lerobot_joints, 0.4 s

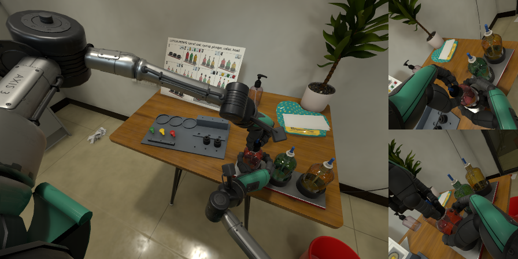R joints 23 3 -64 87 117 86 -12, 502 38 839, 93 27 -25, 28 -96 0, 54, tips 15 9 124, 24 77 125, 6 79 126, -10 43 55, -22 42 50. L joints 109 39 -117 111 58 -45 61, 502 44 896, 0 0 -100, -88 47 0, 22, tips 15 -28 124, 24 -65 125, 6 -64 125, -10 -43 56, -22 -42 51. Torso joints 250. Base. Head 27 39. Camera 127 39 1306, 62 35 -71, 45 -89 -5
{"right_j1.pos": 22.7, "right_j2.pos": 2.7, "right_j3.pos": -64.5, "right_j4.pos": 87.4, "right_j5.pos": 117.4, "right_j6.pos": 86.0, "right_j7.pos": -11.9, "right_grip.pos": 57, "right_thumb_x.pos": 14.8, "right_thumb_y.pos": 8.7, "right_thumb_z.pos": 124.1, "right_index_x.pos": 24.0, "right_index_y.pos": 77.5, "right_index_z.pos": 125.2, "right_middle_x.pos": 6.4, "right_middle_y.pos": 78.8, "right_middle_z.pos": 125.5, "right_ring_x.pos": -10.2, "right_ring_y.pos": 43.5, "right_ring_z.pos": 55.5, "right_little_x.pos": -22.0, "right_little_y.pos": 41.7, "right_little_z.pos": 50.5, "left_j1.pos": 109.1, "left_j2.pos": 38.9, "left_j3.pos": -116.7, "left_j4.pos": 111.5, "left_j5.pos": 58.3, "left_j6.pos": -45.3, "left_j7.pos": 61.0, "left_grip.pos": 23, "left_thumb_x.pos": 15.4, "left_thumb_y.pos": -27.6, "left_thumb_z.pos": 124.5, "left_index_x.pos": 24.1, "left_index_y.pos": -65.4, "left_index_z.pos": 125.3, "left_middle_x.pos": 6.4, "left_middle_y.pos": -63.6, "left_middle_z.pos": 125.1, "left_ring_x.pos": -10.4, "left_ring_y.pos": -43.1, "left_ring_z.pos": 55.8, "left_little_x.pos": -22.0, "left_little_y.pos": -41.6, "left_little_z.pos": 50.9, "t1.pos": 250.4, "forward.pos": 0.0, "left.pos": 0.0, "turn_left.pos": 0.0, "pan.pos": 26.9, "tilt.pos": 38.9}

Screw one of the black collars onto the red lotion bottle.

{"right_j1.pos": 23.0, "right_j2.pos": 2.8, "right_j3.pos": -64.6, "right_j4.pos": 87.7, "right_j5.pos": 117.6, "right_j6.pos": 86.3, "right_j7.pos": -12.0, "right_grip.pos": 41, "right_thumb_x.pos": 15.1, "right_thumb_y.pos": 22.6, "right_thumb_z.pos": 123.2, "right_index_x.pos": 22.7, "right_index_y.pos": 69.7, "right_index_z.pos": 124.2, "right_middle_x.pos": 6.2, "right_middle_y.pos": 71.9, "right_middle_z.pos": 124.3, "right_ring_x.pos": -10.3, "right_ring_y.pos": 43.7, "right_ring_z.pos": 55.3, "right_little_x.pos": -21.2, "right_little_y.pos": 40.9, "right_little_z.pos": 51.1, "left_j1.pos": 108.4, "left_j2.pos": 40.9, "left_j3.pos": -117.0, "left_j4.pos": 102.7, "left_j5.pos": 95.9, "left_j6.pos": -32.0, "left_j7.pos": -1.8, "left_grip.pos": 7, "left_thumb_x.pos": 15.9, "left_thumb_y.pos": -41.4, "left_thumb_z.pos": 120.9, "left_index_x.pos": 22.9, "left_index_y.pos": -58.2, "left_index_z.pos": 123.5, "left_middle_x.pos": 6.2, "left_middle_y.pos": -57.7, "left_middle_z.pos": 122.4, "left_ring_x.pos": -10.6, "left_ring_y.pos": -43.4, "left_ring_z.pos": 55.6, "left_little_x.pos": -21.3, "left_little_y.pos": -40.7, "left_little_z.pos": 51.6, "t1.pos": 249.1, "forward.pos": 0.0, "left.pos": -0.1, "turn_left.pos": 0.0, "pan.pos": 26.9, "tilt.pos": 38.9}
